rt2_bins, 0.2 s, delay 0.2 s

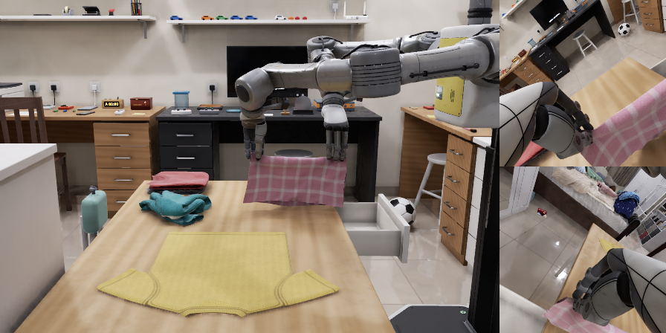R 454 86 918, 1 0 -100, 5 100 0, 0, tips 18 46 133, 25 60 135, 7 58 134, -11 55 132. L 688 88 918, 0 -1 -100, -4 100 -1, 0, tips 18 -46 133, 25 -59 135, 6 -58 135, -11 -54 131. Base. Camera 677 1481 1222, 2 -97 -24, -100 -2 0

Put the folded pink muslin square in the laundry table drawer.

0 128 117 115 130 129 128 254 128 128 128 128 128 128 128 128 128 128 128 128 128 117 115 129 128 128 255 128 128 128 128 128 128 128 128 128 128 128 128 128 128 128
